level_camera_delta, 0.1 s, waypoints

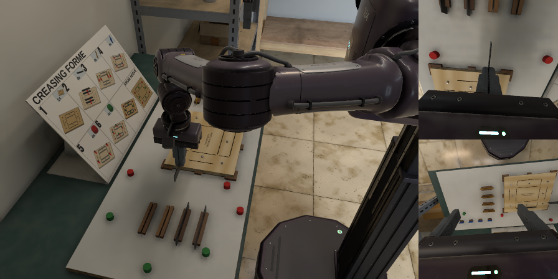R 113 395 944, 0 100 0, -22 0 -98, 110. L -80 650 622, 0 100 0, -98 0 22, 1. Base. Camera 733, 0 68 73, 100 0 0

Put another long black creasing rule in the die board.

R500500499 L517503572500500501499 B500500500
